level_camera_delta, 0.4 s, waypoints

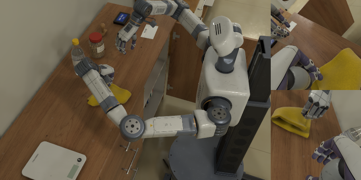R -40 1062 1210, 0 100 0, -78 0 -62, 36, tips 15 21 124, 21 72 126, 4 72 125, -12 73 122, -27 75 109. L -131 1110 1017, 3 100 4, -60 5 -80, 0, tips 12 -56 120, 20 -44 123, 2 -54 127, -12 -51 121, -27 -53 109. Base. Camera 1987, 0 75 66, 100 0 0

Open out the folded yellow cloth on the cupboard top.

R500500500500500500501t500500500i500500500m500500500r500500500l500500500 L506511515493500506500t503523504i502482502m501489498r500489500l499489500 B500500500
